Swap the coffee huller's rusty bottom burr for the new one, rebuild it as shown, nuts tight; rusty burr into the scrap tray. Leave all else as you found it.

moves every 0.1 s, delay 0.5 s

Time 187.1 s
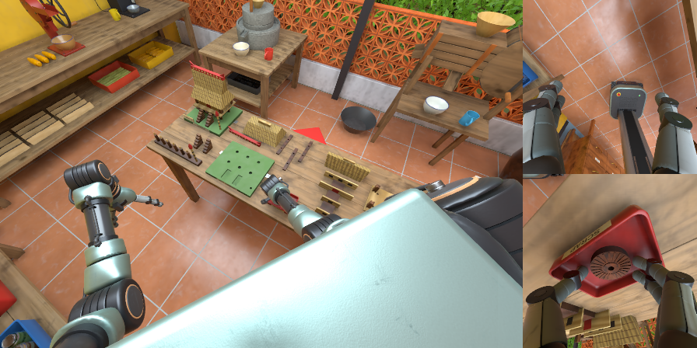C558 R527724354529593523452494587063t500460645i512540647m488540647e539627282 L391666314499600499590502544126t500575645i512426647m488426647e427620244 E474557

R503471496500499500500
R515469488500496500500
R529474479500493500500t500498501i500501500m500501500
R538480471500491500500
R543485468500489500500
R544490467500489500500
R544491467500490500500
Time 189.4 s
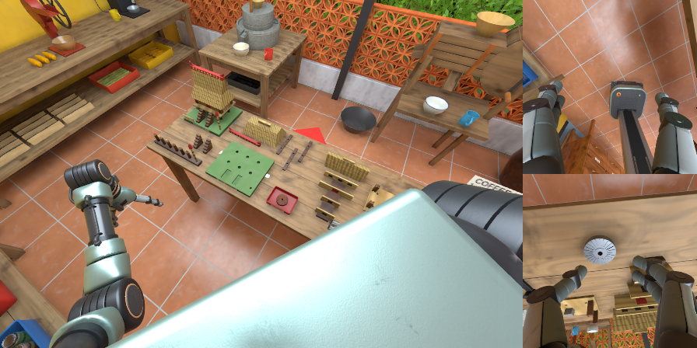C558 R585715312514593534415493552065t500458646i512540647m488540647e602608240 L390666315499600499590502544126t500575645i512426647m488426647e426620245 E474557

hold
R499499499
R499499499501499500500
hold
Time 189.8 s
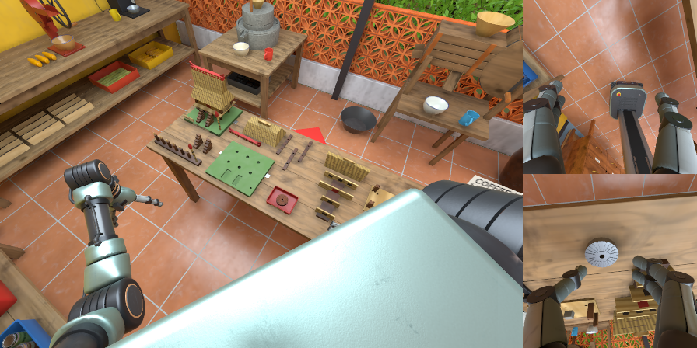C558 R586716312514593534415493552065t500458646i512540647m488540647e602609240 L390666314499600499590502544126t500575645i512426647m488426647e426620245 E474557

R500499499500500500500
hold
R501500499
R505503498
R509507498
R509512499
R506515499
R502513499
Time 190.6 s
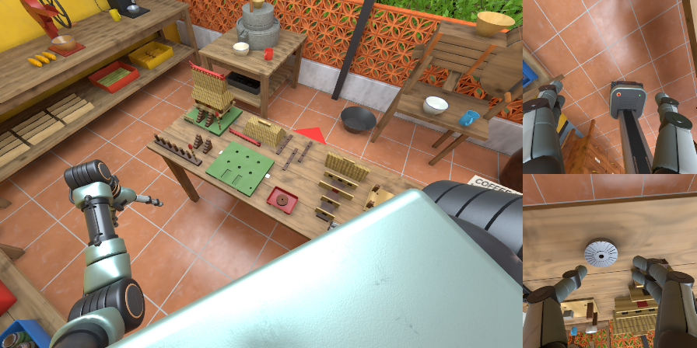C558 R585716312513593535414493551065t500458646i512540647m488540647e602609240 L390666314499600499590502544126t500575645i512426647m488426647e426620245 E474557

R499509499
R499506499
R500504499
hold
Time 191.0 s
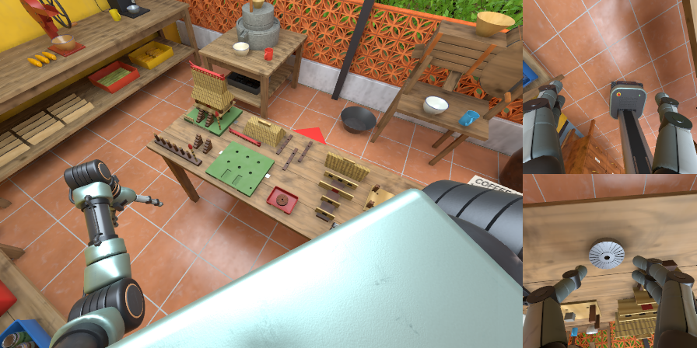C558 R589720312513593535414493551065t500458646i512540647m488540647e601609240 L390666314499600499590502544126t500575645i512426647m488426647e426620245 E474557

L500499499
Rt500504500i500496500m500496500
Rt500512500i500488500m500488500
Ri500488500m500488500
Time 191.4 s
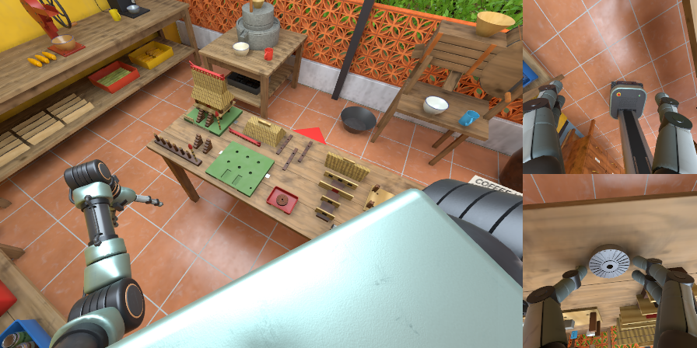C558 R589725312513593535414493551065t500458646i512540647m488540647e598612241 L390666314499600499590502544126t500575645i512426647m488426647e426620245 E474557

Rt500508500i500494500m500498500
Rt500508498i500494499m500496499
Rt500522493i500483496m500486496
Rt500535486i500472491m500475492
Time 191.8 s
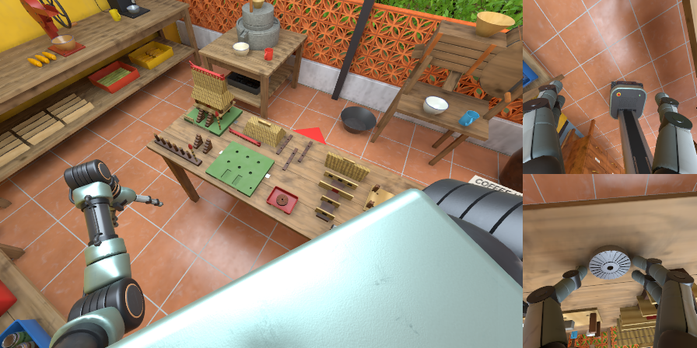C558 R589725312514593535414494551063t500459646i512539647m488538647e598613241 L390666315499600499590502544126t500575645i512426647m488426647e426620245 E474557

Rt500534486i500471490
Rt500537484i500465488m500476492
Rt500536485
hold
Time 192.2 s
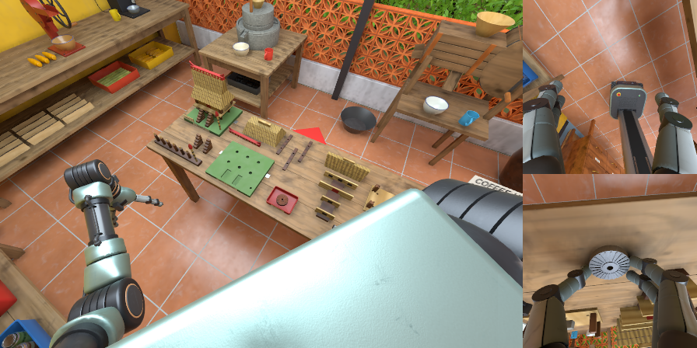C558 R589725312514593535414494551049t500466646i512534647m488531646e598613241 L390666315499600499590502544126t500575645i512426647m488426647e426620245 E474557

hold
R498487500
R495474501500501500500
R488464505501503499500
R480458508501506499500
R474456511501507499500
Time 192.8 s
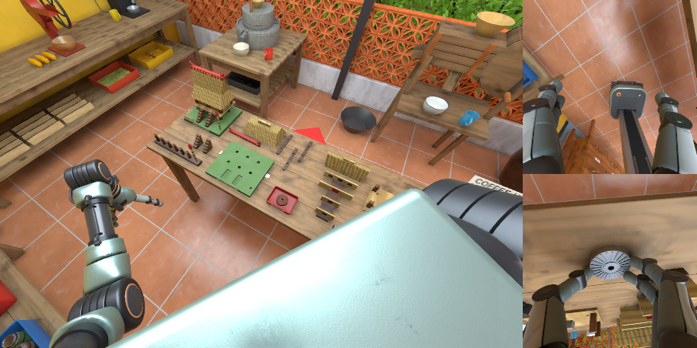C558 R589725312513593535414493551045t500469645i512534647m488527645e598612241 L390666315499600499590502544126t500575645i512426647m488426647e426620245 E474557

R471457512501507499500
R472458511502507499500
R471456512502507500500
R472457512501506500500
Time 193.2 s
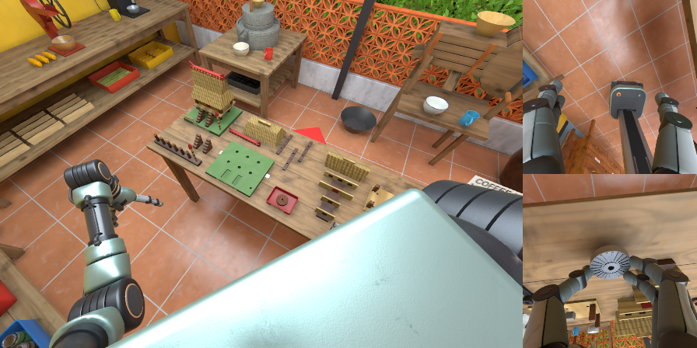C558 R586716312515593535415493553045t500469645i512534647m488527646e602608240 L390666314498600499590502544126t500575645i512426647m488426647e426620245 E474557

R472458512501506499500
R472459512502507499500
R472459511502507499500
R474460511501506499500
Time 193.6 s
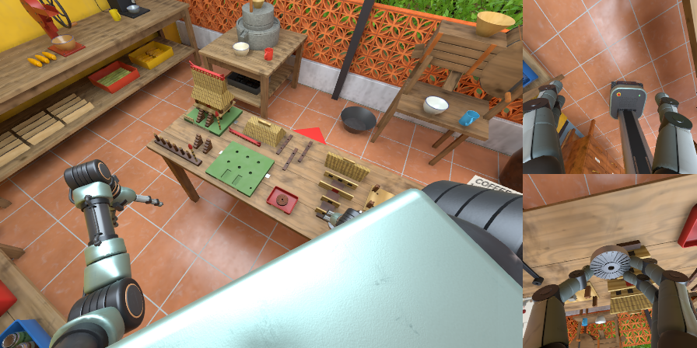C558 R575697317520592535422493562045t500469645i512534647m488527646e603608240 L390666314499600499590502544126t500575645i512426647m488426647e426620245 E474557

R477463510501506499500
R482471508501505500500
R487481504501503500500
R494490501
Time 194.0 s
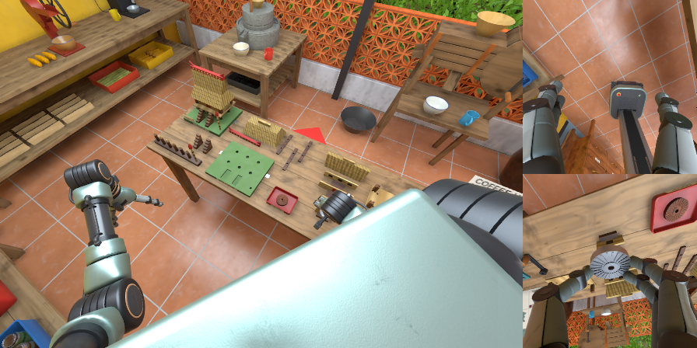C558 R563680323523591535428492569045t500469645i512534647m488527646e596614242 L390666314498600499590502544126t500575645i512426647m488426647e426620245 E474557

hold
hold
hold
hold
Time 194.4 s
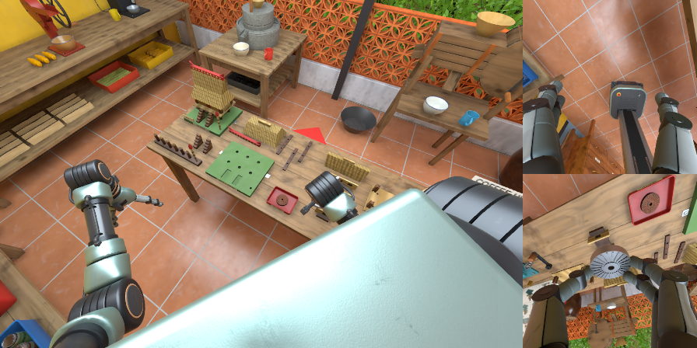C558 R553665327527590534434492575045t500469645i512534647m488527646e582622244 L390666314499600499590502544126t500575645i512426647m488426647e426620245 E474557

hold
B499498498
B496491493
B491481485
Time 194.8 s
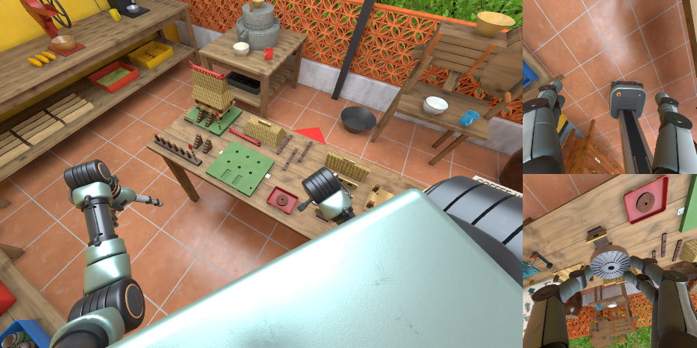C558 R552662328528590534435492575045t500469645i512534647m488527646e579624244 L390666314499600499590502544126t500575645i512426647m488426647e426620245 E474557

B486472476
B481462468
R507500500 B477455463
B473448457
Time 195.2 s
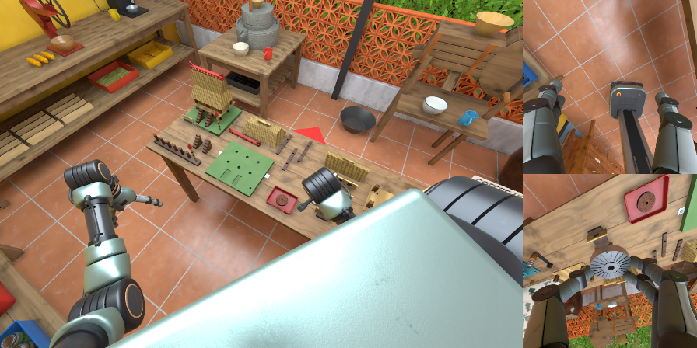C558 R552662328528590534435492575045t500469645i512534647m488527646e579624244 L391666314499600499590501544126t500575645i512426647m488426647e427620244 E474557

B471446454
B469442451
B469441449
B469441449
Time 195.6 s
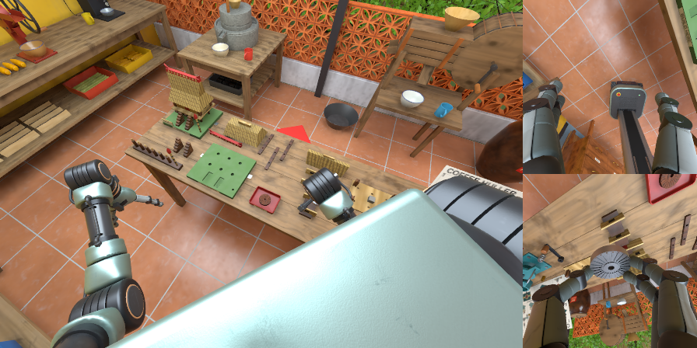C558 R553662328528590534435492575045t500469645i512534647m488527646e578624245 L392666314499600499590501544126t500575645i512426647m488426647e425620243 E474557

B470443451
B472447456
B475453460
B479460466
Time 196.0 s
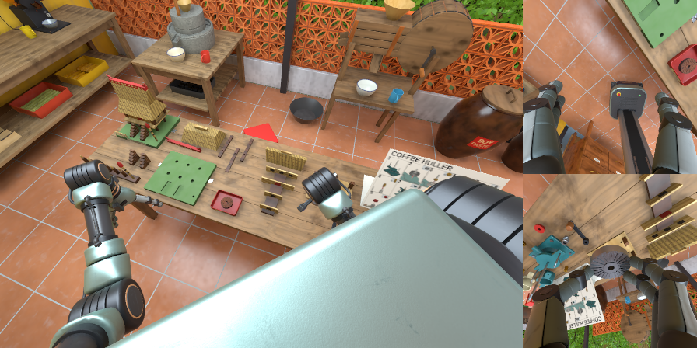C558 R552663328528590534435492575045t500469645i512534647m488527646e575624245 L391666314499600499590502544126t500575645i512426647m488426647e422620242 E474557

B484468473
B488476480
B493486487
hold
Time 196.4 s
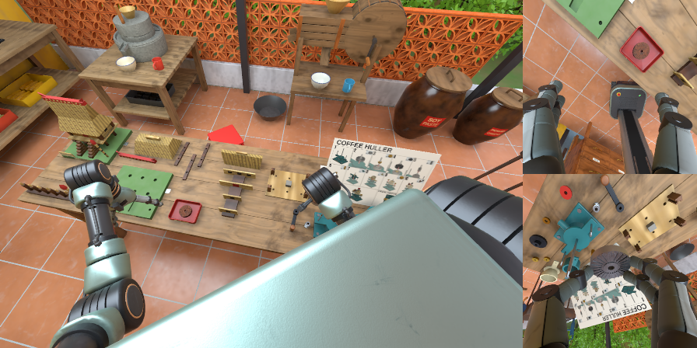C558 R551663328527590534435492575045t500469645i512534647m488527646e574624245 L390665314498600499590502544126t500575645i512426647m488426647e421620243 E474557

hold
hold
hold
Rt500535486i500464487m500476492
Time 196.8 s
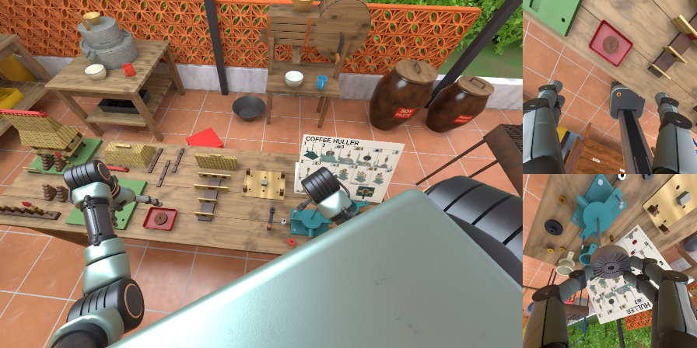C558 R551663328527590534435492575045t500469645i512534647m488527646e575624245 L389665314498600499590502544126t500575645i512426647m488426647e423620244 E474557

hold
hold
hold
hold
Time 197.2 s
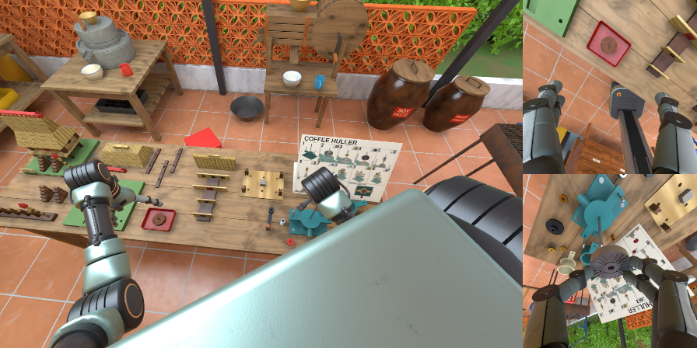C558 R552662328528590534435492575045t500469645i512534647m488527646e579624244 L391666314499600499590502544126t500575645i512426647m488426647e427620245 E474557

R505504496500500501500
R512509493500500502500
R511512495500501502500
R504511498500501502500
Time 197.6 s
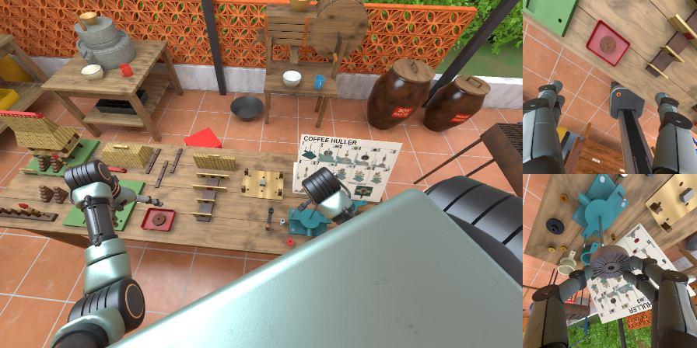C558 R552663328528590534435492575044t500469645i512534647m488526646e578624244 L390665314498600499590502544126t500575645i512426647m488426647e426620244 E474557

R500507499500500501500
R498501499
hold
hold
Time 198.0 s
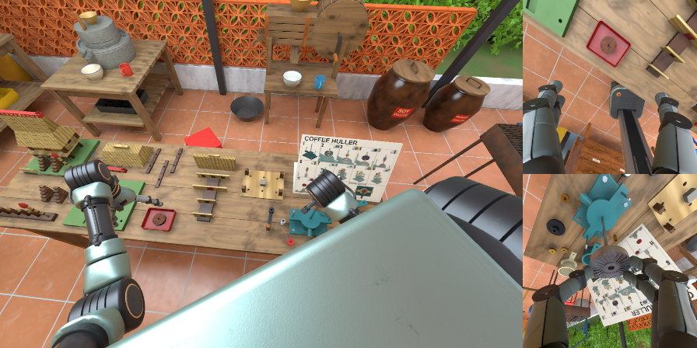C558 R555665327527590534435491575044t500469645i512534647m488526646e585621244 L391666314499600499590502544126t500575645i512426647m488426647e427620244 E474557

hold
hold
hold
R500501499502500499500
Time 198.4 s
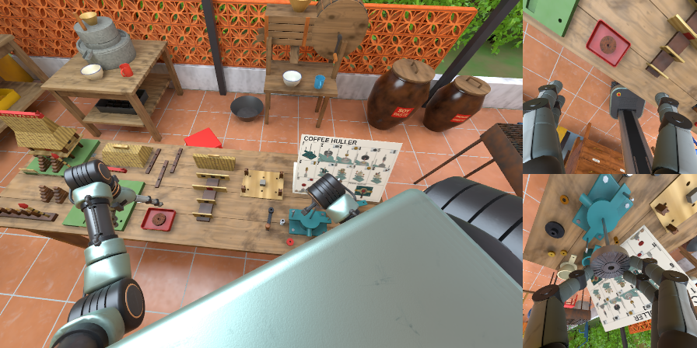C558 R555669327525591533435490576044t500469645i512534647m488526646e586620244 L390666314499600499590502544126t500575645i512426647m488426647e426620245 E474557

R500503499503500499500
R500503498
R500503499501500500500
R500503499
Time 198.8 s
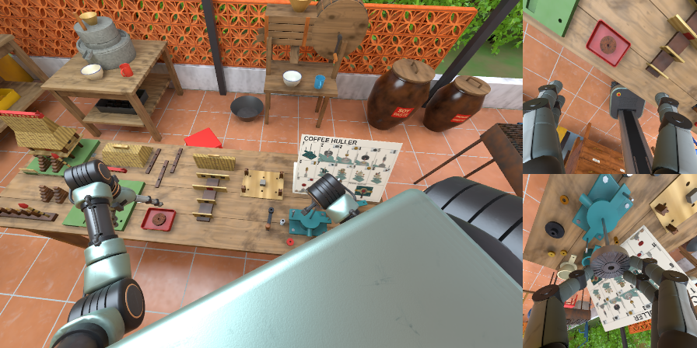C558 R555669327525591534435490576044t500469645i512534647m488526646e586621244 L390666314499600499590502544126t500575645i512426647m488426647e426620245 E474557

R500503499
R501502499
R501501499
hold
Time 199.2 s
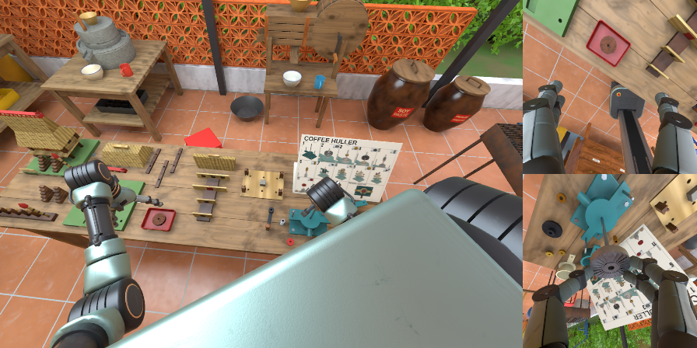C558 R555670327526590536435489575044t500469645i512534647m488526646e585621242 L390666314499600499590502544126t500575645i512426647m488426647e426620245 E474557

hold
hold
hold
R501512499
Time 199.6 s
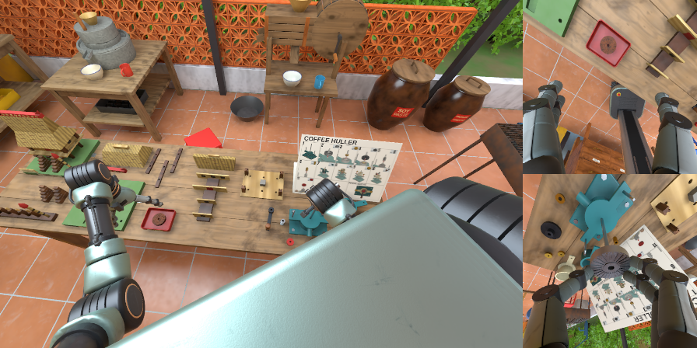C558 R555672327526590536435488575044t500469645i512534647m488526646e584621241 L390666314499600499590502544126t500575645i512426647m488426647e426620245 E474557

R500525499
R500532498
R499535498
R499535497
R499535496
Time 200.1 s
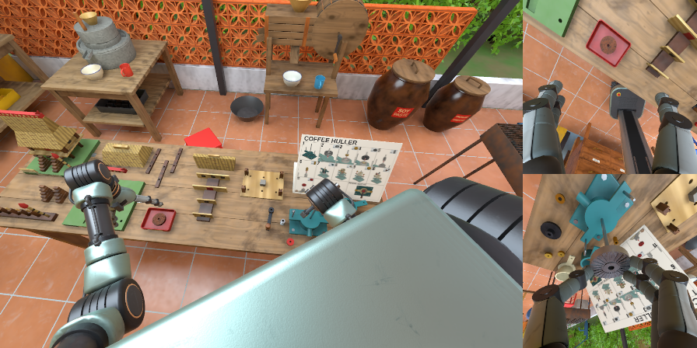C558 R555673327526590536435488575044t500469645i512534647m488526646e584621241 L390666314499600499590502544126t500575645i512426647m488426647e426620245 E474557

R499535498t500534487i500464486
R499534499
R499526500
R500519499
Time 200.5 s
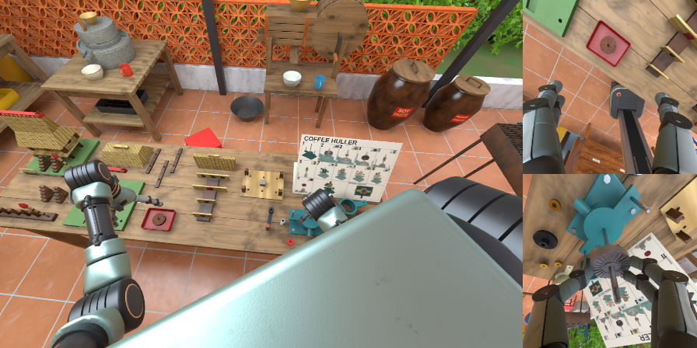C558 R555688327526590536435489576044t500469645i512534647m488526646e579623239 L390666314499600499590502544126t500575645i512426647m488426647e426620245 E474557

R500513499
R500509499
R501506499
R501504499t500526492i500473492m500482495
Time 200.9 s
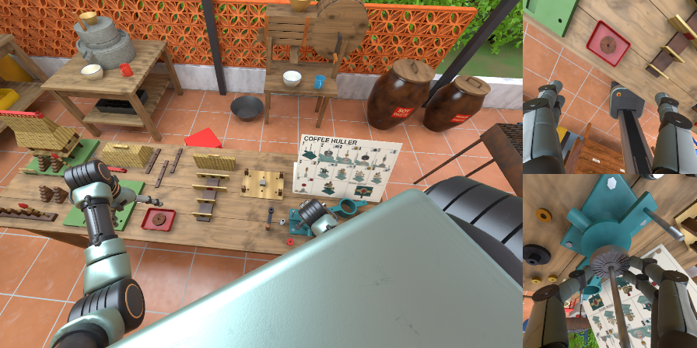C558 R555703327527589536435489576044t500469645i512534647m488526646e573625240 L390666314499600499590502544126t500575645i512426647m488426647e426620244 E474557

Rt500509498i500490498m500494498
R500500499t500499500i500501500m500501500
Rt500498500i500502500m500502500
Rt500497500i500502500m500504500
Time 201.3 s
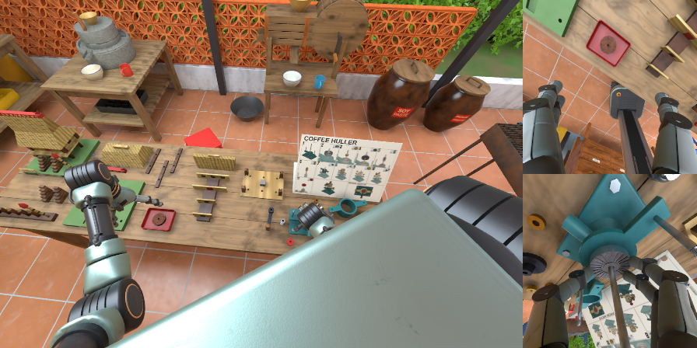C558 R555709327526589536435489575044t500469645i512534647m488526646e571626241 L390666314499600499590502544126t500575645i512426647m488426647e426620245 E474557

Rt500496500i500503500m500505500
Rt500490501i500507500m500512500
Rt500489501i500506500m500511500
Rt500488501i500502500
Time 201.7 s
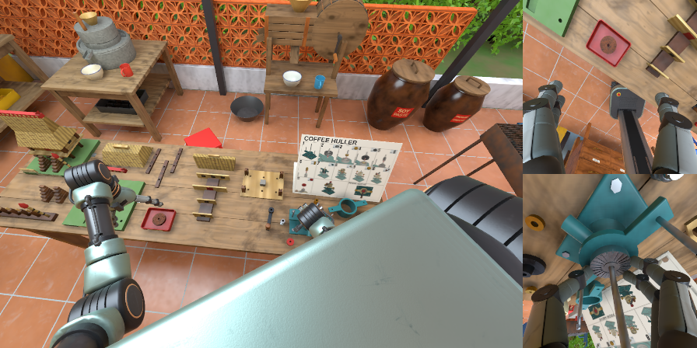C558 R555710327526589536435489575047t500467645i512536647m488527646e571626242 L390666314499600499590502544126t500575645i512426647m488426647e426620245 E474557

Rt500490501i500499500
Rt500494500
Rt500502500
Rt500505500
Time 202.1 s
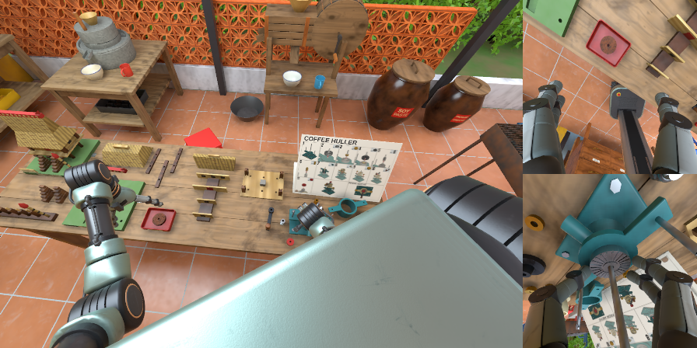C558 R555710327526589536435489575057t500463645i512541647m488534646e571626242 L390666314499600499590502544126t500575645i512426647m488426647e426620245 E474557

hold
Rt500503500
Rt500502500
Rt500502500
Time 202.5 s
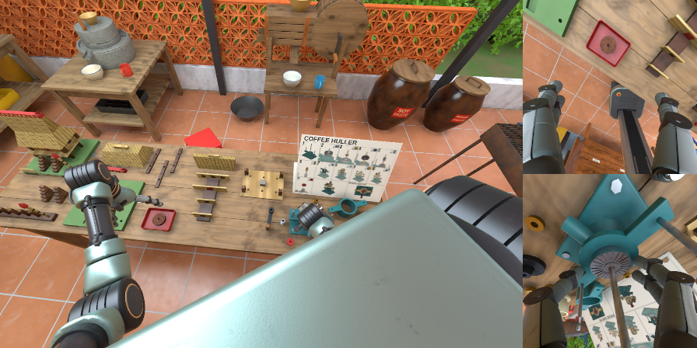C558 R555710327526590536435489575071t500453646i512541647m488540646e571626242 L390666314499600499590502544126t500575645i512426647m488426647e426620245 E474557

R500497499
R500488497500498500500
R499478493498495500500
R495476478494488501500t500499500
R490480464491481501500t500504500i500496500m500496500
R487491455489477501500t500512500i500488500m500488500
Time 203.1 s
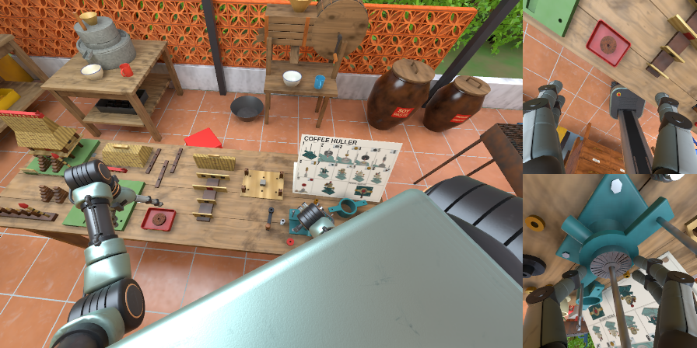C558 R555710327526590536435489575066t500458646i512541647m488540646e571626242 L390666314499600499590502544126t500575645i512426647m488426647e426620245 E474557

R486503454488476502500
R489516458488476502500t500512500i500488500m500488500
R495527464488476502500t500502499i500498499m500499500
R511532477488476502500t500509498i500493499m500494499
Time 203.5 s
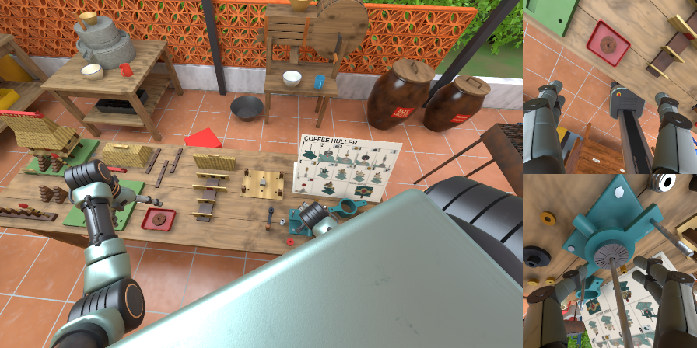C558 R554703323522591535429491570065t500459646i512541647m488540646e575623237 L390666314499600499590502544126t500575645i512426647m488426647e426620244 E474557

R527533490488477502500t500504500i500496500m500497500
R532526503490480502500i500495500m500495500
R528517508492484501500t500502501i500496501m500496501
R520510507494488501500t500508498i500494499m500495499
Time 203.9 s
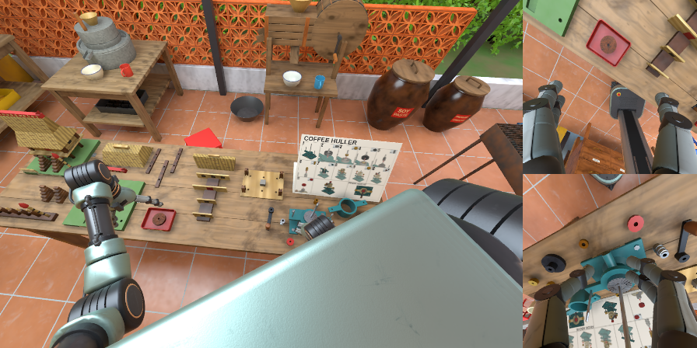C558 R548704305510597524409499541042t500470646i512530647m488529647e575619226 L390666315499600499590502544126t500575645i512426647m488426647e426620245 E474557

R512505505496493500500t500518494i500487496m500487496
R507502503498496500500t500499500i500499500m500499500
R504500501499498500500t500494502
R502500500
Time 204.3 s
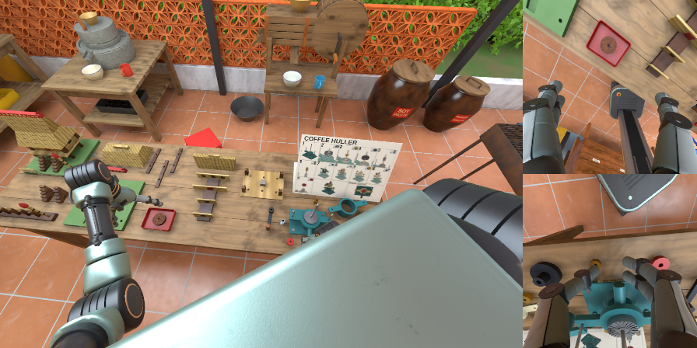C558 R556717300502600510400501509032t500476645i512525647m488525646e584618234 L390666315499600499590502544126t500575645i512426647m488426647e426620245 E474557

R501500500
hold
hold
Rt500499500i500501500m500501500
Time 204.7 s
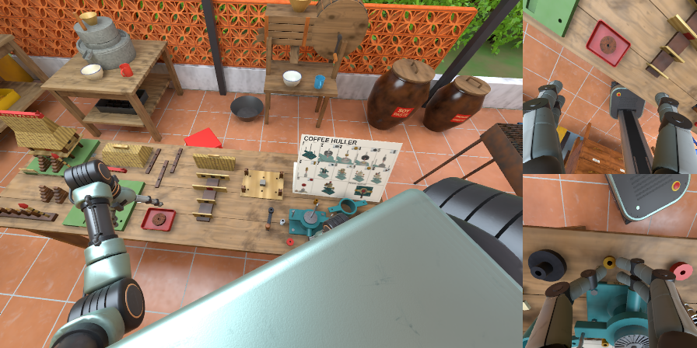C558 R562721303500600503400500496011t500487642i512516645m488516644e589619241 L390666314499600499590502544126t500575645i512426647m488426647e426620245 E474557

Rt500492502i500508502m500508502
Rt500479504i500524504m500523504
Rt500459503i500542503m500541503
Rt500456498i500543498m500543498
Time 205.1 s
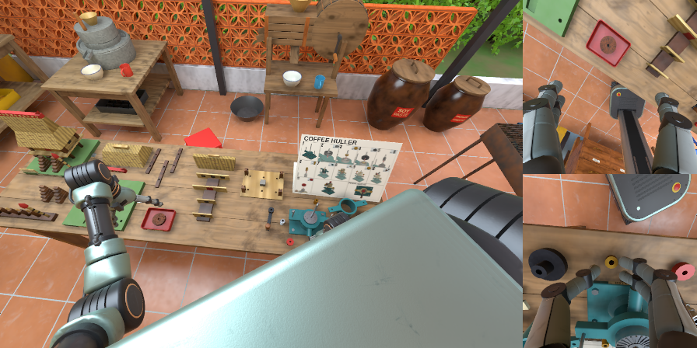C558 R563721303500600503400500495026t500478646i512521647m488521647e589619242 L390666314499600499590502544126t500575645i512426647m488426647e426620245 E474557

Rt500467496i500529496m500529497
Ri500516496m500517496
Rt500493498
Ri500504499
Rt500504499i500497499m500497499
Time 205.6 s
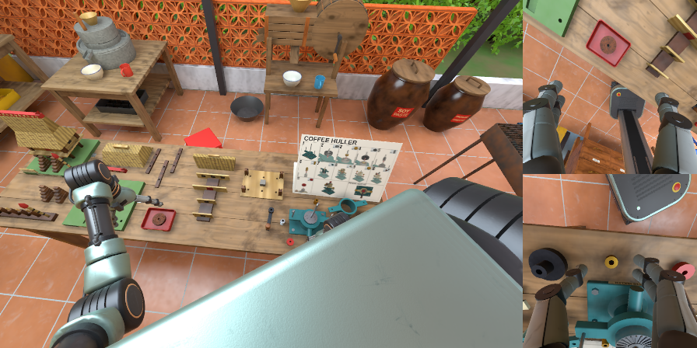C558 R563721303500600503400500495084t500449650i512550652m488550651e589619242 L390666314499600499590502544126t500575645i512426647m488426647e426620245 E474557

Rt500512500i500489500m500489500
Ri500489500m500489500
Rt500511499i500489499m500489499
Rt500507499i500490499m500490499
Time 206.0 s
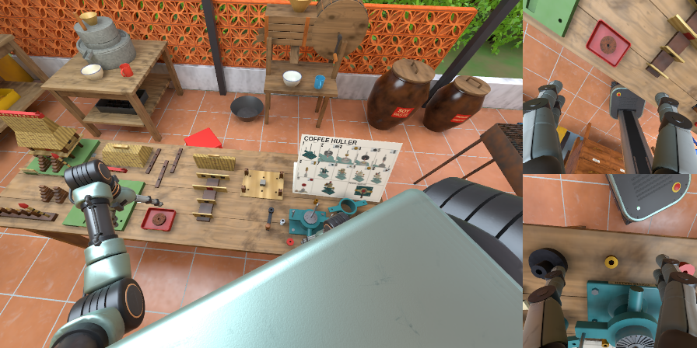C558 R563721303500600503400500495126t500425646i512573647m488573647e589619242 L390666314499600499590502544126t500575645i512426647m488426647e426620245 E474557

Rt500506500i500489500m500489500
Rt500505500i500488500m500488500
Rt500506500i500488498m500488498
Rt500507500i500488494m500488494
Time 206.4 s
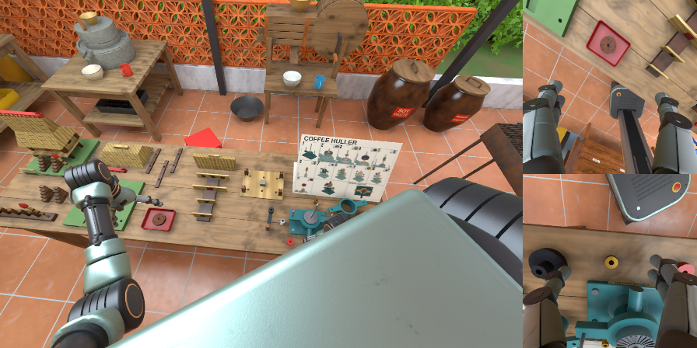C558 R563721303500600503400500495110t500436646i512563647m488563647e589619242 L390666314499600499590502544126t500575645i512426647m488426647e426620245 E474557

Rt500508500i500487488m500487488
Rt500509499i500487486m500487486
Rt500509496i500489490m500489490
Rt500509492i500490495m500490495
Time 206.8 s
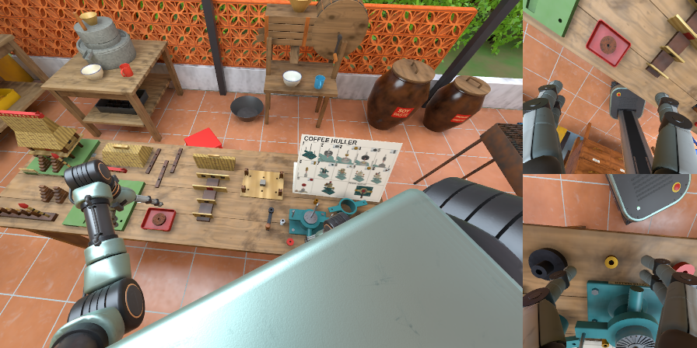C558 R563721303500600503400500495089t500443646i512549647m488549647e589619242 L390666314499600499590502544126t500575645i512426647m488426647e426620245 E474557

Rt500510488i500491498m500491498
Rt500512487i500494499m500494499
Rt500510491i500496499m500496499
Rt500508496i500498500m500498500
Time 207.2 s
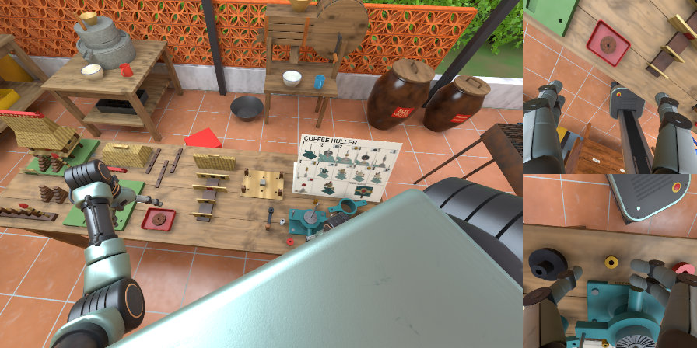C558 R563721303500600503400500495062t500453645i512532634m488532634e589619242 L390666314499600499590502544126t500575645i512426647m488426647e426620245 E474557

Rt500506499
Rt500506500
Rt500505500
R500500499
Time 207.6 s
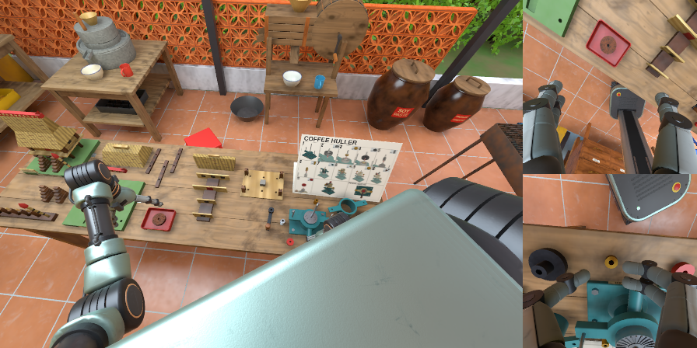C558 R563721303500600503400500495039t500467632i512523631m488523631e589619242 L390666314499600499590502544126t500575645i512426647m488426647e426620245 E474557

R499507499
R497514500
R497515500
R498512500
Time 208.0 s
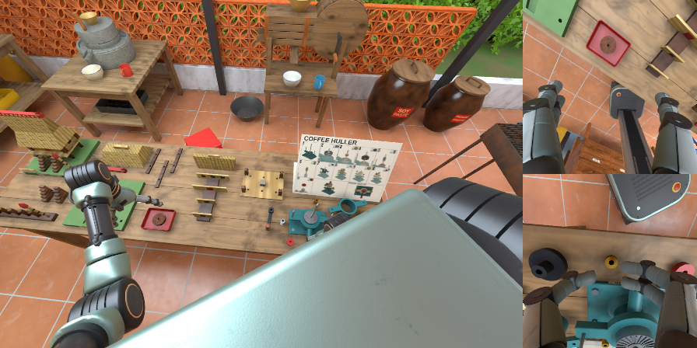C558 R563721303500600503400500495030t500475629i512522631m488522631e589619242 L390666314499600499590502544126t500575645i512426647m488426647e426620245 E474557

R500509500
R500507500
R501504499
R501502499
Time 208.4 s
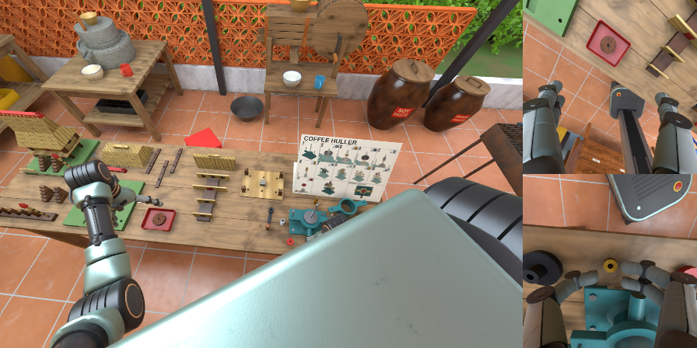C558 R562725303500600503400500495028t500477629i512522631m488522631e586620243 L390666314499600499590502544126t500575645i512426647m488426647e426620245 E474557

hold
hold
Rt500503500i500496500m500496500
Rt500504500i500495500m500495500
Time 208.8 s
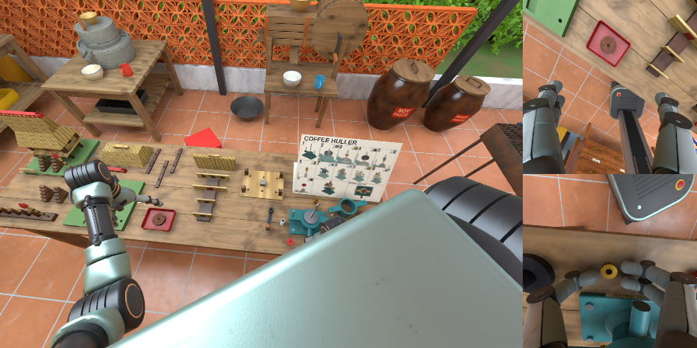C558 R562729303500600503400500495028t500477629i512522631m488522631e583622244 L390666314499600499590502544126t500575645i512426647m488426647e426620245 E474557

Ri500495500m500495500
Rt500503500i500495500m500495500
Rt500503500i500495500m500495500
Rt500503500i500495500m500495500
Rt500504500i500495500m500495500
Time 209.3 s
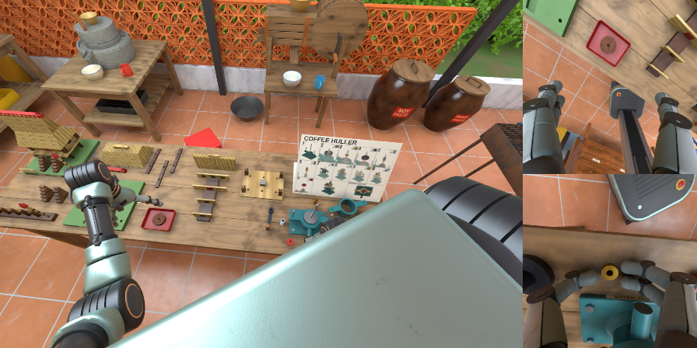C558 R562730303500600503400500495027t500478629i512521631m488521631e583622244 L390666314499600499590502544126t500575645i512426647m488426647e426620245 E474557

Rt500499500i500500499m500495500
Rm500495500
R500500499t500498499i500500499m500495500
Rt500503498i500498499m500500499
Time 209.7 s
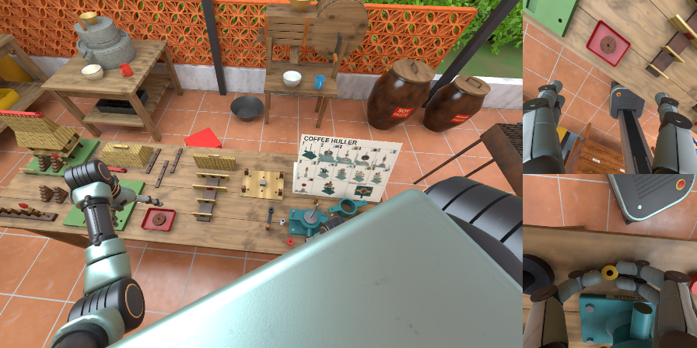C558 R562730303500600503400500495016t500482630i512515631m488515631e583622244 L390666314499600499590502544126t500575645i512426647m488426647e426620245 E474557

Rt500506498i500496499m500499498
hold
Ri500495498
Rm500497498
